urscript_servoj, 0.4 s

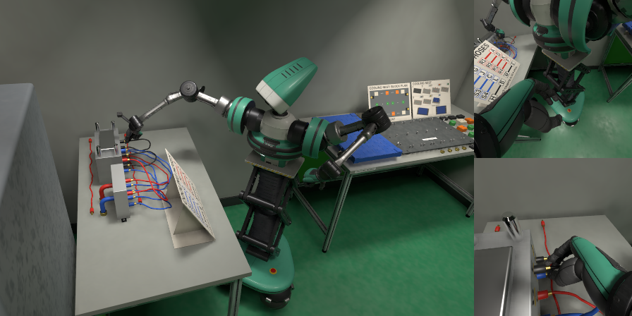R joints 2 106 -41 69 -99 67 -22, 227 -826 979, 26 -42 -87, -94 -30 -13, 2, tips 11 35 124, 25 51 126, 6 51 127, -10 43 56, -22 42 51. L joints -2 132 0 117 -20 88 94, 255 290 1143, -35 20 -91, 32 94 9, 29, tips 15 -25 124, 24 -69 125, 7 -68 125, -10 -40 66, -21 -39 60. Torso joints 321. Base. Camera 1542 464 2093, -76 -34 -56, -45 89 8
servoj([0.0392, 1.8538, -0.7109, 1.2095, -1.7348, 1.1614, -0.3858]) # right
rq_move(251) # right
set_thumb([0.011, 0.035, 0.124]) # right
set_index([0.025, 0.051, 0.126]) # right
set_middle([0.006, 0.051, 0.127]) # right
set_ring([-0.010, 0.043, 0.056]) # right
set_little([-0.022, 0.042, 0.051]) # right
servoj([-0.0344, 2.3021, -0.0007, 2.0495, -0.3481, 1.5360, 1.6428]) # left
rq_move(179) # left
set_thumb([0.015, -0.025, 0.124]) # left
set_index([0.024, -0.069, 0.125]) # left
set_middle([0.007, -0.068, 0.125]) # left
set_ring([-0.010, -0.040, 0.066]) # left
set_little([-0.021, -0.039, 0.060]) # left
set_torso([0.321])
set_base([0.000, 0.000, 0.0000])

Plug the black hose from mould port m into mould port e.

servoj([0.0445, 1.8665, -0.7302, 1.2263, -1.7226, 1.1590, -0.3794]) # right
rq_move(255) # right
set_thumb([0.016, 0.039, 0.122]) # right
set_index([0.024, 0.054, 0.126]) # right
set_middle([0.006, 0.054, 0.124]) # right
set_ring([-0.010, 0.041, 0.060]) # right
set_little([-0.021, 0.041, 0.054]) # right
servoj([-0.0266, 2.2995, -0.0074, 2.0525, -0.3503, 1.5371, 1.6415]) # left
rq_move(177) # left
set_middle([0.007, -0.069, 0.125]) # left
set_little([-0.021, -0.040, 0.059]) # left
set_base([0.000, 0.000, -0.0009])
